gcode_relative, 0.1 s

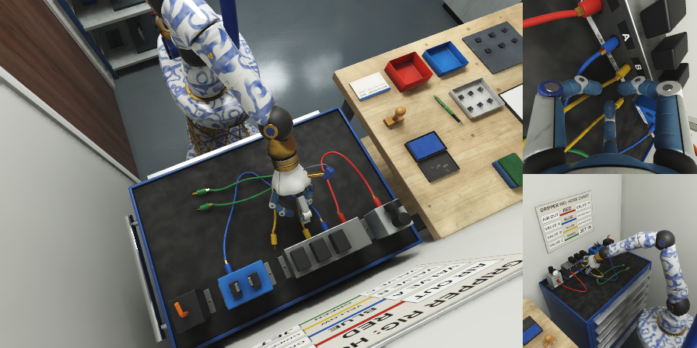R 657 64 66, 66 0 -75, 38 -86 34, 26, tips 0 -21 132, 18 11 133, -18 11 132. Base. Camera 767 -82 786, -33 13 -94, 40 92 -1

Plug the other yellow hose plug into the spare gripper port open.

G91 G1 X-1.2 Y-0.5 Z1.5 A0.0 B0.0 C0.0 S26.3
